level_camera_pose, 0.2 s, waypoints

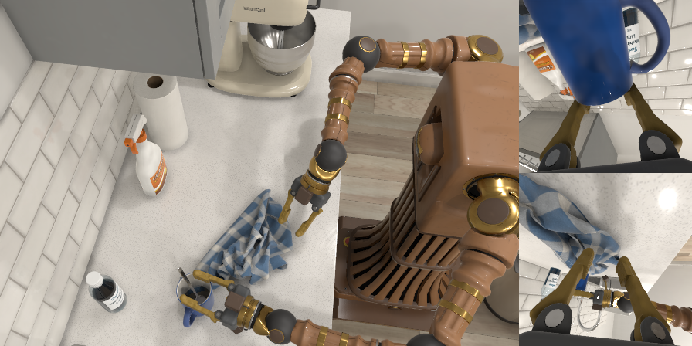R 88 1054 482, -38 81 -45, 77 0 -64, 38. L -141 1010 306, -92 1 40, -40 -1 -92, 44. Camera 1118, 0 86 51, 100 0 0
R522764371462581455577500436038 L465753326408501540460499408044

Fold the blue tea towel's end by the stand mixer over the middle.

R521766370462581455577500436038 L464755326408503540460500408046
